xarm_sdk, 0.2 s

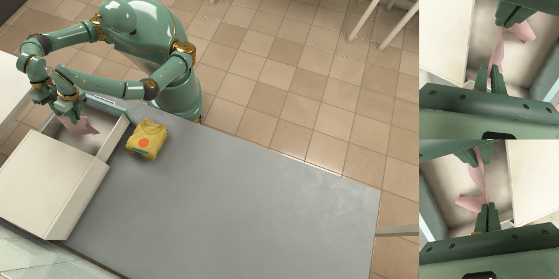R 680 -91 206, 37 17 -91, 93 2 38, 2. L 684 -5 205, 37 -11 -92, -93 -1 -38, 9. Base. Camera 886 690 1060, -35 -17 -92, -38 92 -2
right.set_servo_cartesian([680.1, -91.5, 205.9, 157.5, -8.6, 94.5])
right.set_gripper_position(15)
left.set_servo_cartesian([683.6, -5.4, 205.3, -157.8, -6.0, -92.0])
left.set_gripper_position(71)
base.move(0.0, 0.0, 0.0)

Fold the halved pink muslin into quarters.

right.set_servo_cartesian([675.8, -91.6, 226.0, 156.6, -8.0, 94.7])
right.set_gripper_position(0)
left.set_servo_cartesian([679.4, -4.6, 225.4, -156.8, -6.0, -92.1])
left.set_gripper_position(37)
